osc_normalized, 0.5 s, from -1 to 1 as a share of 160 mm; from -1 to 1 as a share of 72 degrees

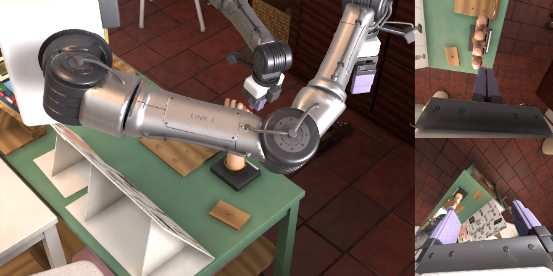R 590 -122 560, 0 0 -100, 0 -100 0, 94. L 443 106 303, -14 21 -97, 82 57 0, 1. Camera 157 -1082 1350, 9 71 -69, 99 -14 -2

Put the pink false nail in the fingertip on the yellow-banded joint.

[0.000, 0.000, 0.000, 0.000, 0.000, 0.000, -1.00, -0.020, -0.018, -0.022, 0.000, 0.000, 0.018, 1.00]
